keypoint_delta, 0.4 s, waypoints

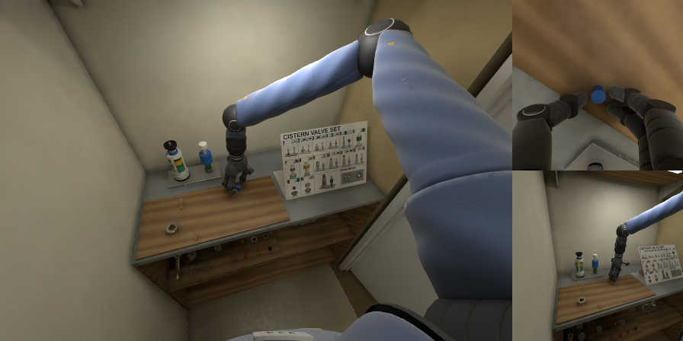R -91 686 601, -6 100 2, -63 -2 -77, 33, tips 0 -28 177, 15 27 178, -15 27 178. Camera 1541, 0 70 71, 100 0 0

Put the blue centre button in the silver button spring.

R500500500484499481515500519t500512500i500488500m500488500
